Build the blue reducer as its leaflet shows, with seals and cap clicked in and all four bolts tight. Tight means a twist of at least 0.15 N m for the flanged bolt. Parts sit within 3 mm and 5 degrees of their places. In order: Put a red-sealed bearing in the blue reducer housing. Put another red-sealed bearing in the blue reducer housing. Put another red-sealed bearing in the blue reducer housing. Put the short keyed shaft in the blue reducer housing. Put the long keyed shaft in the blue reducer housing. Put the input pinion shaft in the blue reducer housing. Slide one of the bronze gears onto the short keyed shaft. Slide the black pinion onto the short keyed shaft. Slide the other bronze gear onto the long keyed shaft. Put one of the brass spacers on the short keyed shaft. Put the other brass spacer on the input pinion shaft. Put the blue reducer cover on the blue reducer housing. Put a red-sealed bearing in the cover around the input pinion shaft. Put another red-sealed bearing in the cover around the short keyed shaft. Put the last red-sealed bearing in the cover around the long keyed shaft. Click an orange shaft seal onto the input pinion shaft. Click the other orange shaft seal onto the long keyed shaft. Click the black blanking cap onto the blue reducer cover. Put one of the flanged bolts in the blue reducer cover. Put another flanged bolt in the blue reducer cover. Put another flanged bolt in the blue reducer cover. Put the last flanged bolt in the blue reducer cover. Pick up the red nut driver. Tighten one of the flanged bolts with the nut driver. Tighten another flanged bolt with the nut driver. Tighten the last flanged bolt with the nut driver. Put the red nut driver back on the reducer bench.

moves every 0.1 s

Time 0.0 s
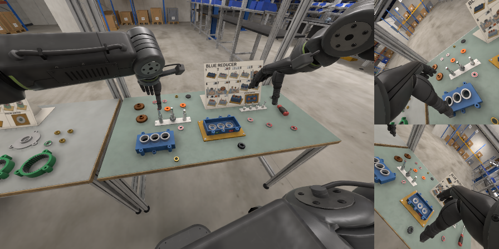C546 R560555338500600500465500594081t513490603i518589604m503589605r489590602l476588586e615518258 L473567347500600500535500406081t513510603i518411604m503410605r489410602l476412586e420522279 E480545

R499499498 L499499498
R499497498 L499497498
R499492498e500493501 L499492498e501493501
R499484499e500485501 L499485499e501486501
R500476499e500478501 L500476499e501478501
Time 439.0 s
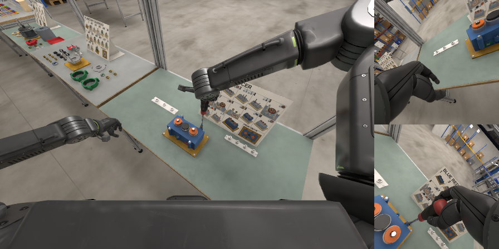C556 R521603346500600500544500590026t513520604i521559605m505558605r491535547l482535543e574521305 L421630325500600500483500401010t513476605i513444606m505463562r491466555l482467550e373559246 E500556

hold
hold
hold
hold
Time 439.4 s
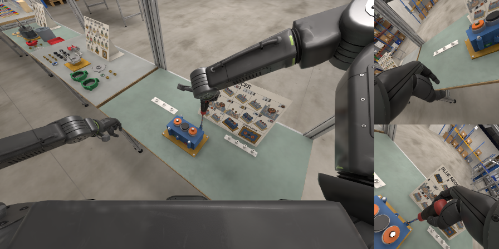C556 R521603346500600500546500589026t513520604i521559605m505558605r491535547l482535543e572520305 L420629325500600500483500401010t513476605i513444606m505463562r491466555l482467550e372559246 E500556

hold
R500498499
hold
hold
R501499499501498500500t502515496i498491498m500493498r500501500
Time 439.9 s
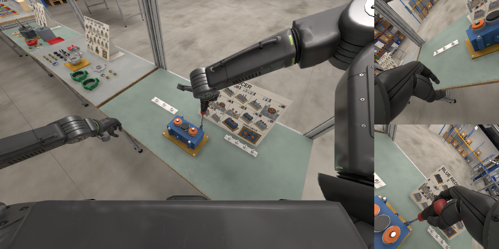C556 R521603346500600500546500589026t513520604i521559605m505558605r491535547l482535543e572520305 L420629325500600500483500401010t513476605i513444606m505463562r491466555l482467550e373559246 E500556

R500499498501496500500t500503500i500498500m500499500r500501500
R501499498500495500500t500499500i500501500m500501500r500499500
R501499498500491500500t500499500i500501500m500502500r500499500
R502499499500475500500t500499500i500502500m500502500
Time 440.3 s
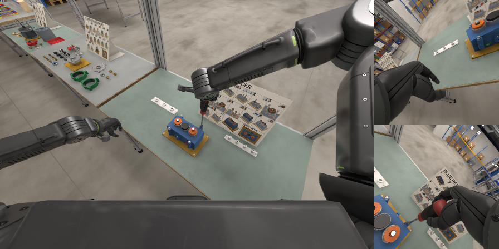C556 R520603346500600500539500592030t513517604i521561606m505560605r491535547l482535543e573520305 L420629325500600500483500401010t513476605i513444606m505463562r491466555l482467550e373559246 E500556

R501500499500456500500t500498500i500502500m500502500e539509490
R501500498499442500500t500495500i499504500m500505500r500500502l500500501e554519486
R502500498500436501500t500497500m500504500r500499503l501498503
R503499498500433501500i499501499m500502500r500499506l500498504e552526482
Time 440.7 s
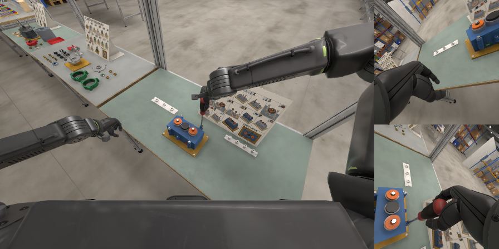C556 R520603346501600499478501598038t513514605i520565606m505564605r492534550l482534545e587524301 L420629325500600500483500401010t513476605i513444606m505463562r491466555l482467550e373559246 E500556

R502500498500433501500l500500503
R501499499500437501500l500500503e525514489
R500498501501441502500r500500502
R500498502501443503500t500501500
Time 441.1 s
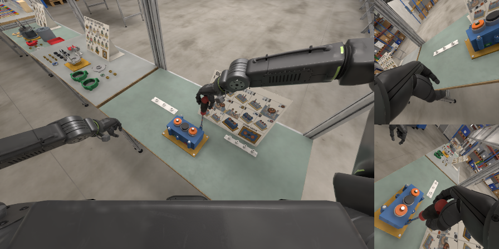C556 R521603346503600499420503560038t513514604i520564605m505564605r492533554l482533549e597529297 L420629325500600500483500401010t513476605i513444606m505463562r491466555l482467550e372559246 E500556

R500498501501441503500r500500501l500500501
R501498500500438503500r500500501
R501498499499435503500
R500498498498433503500e469531524
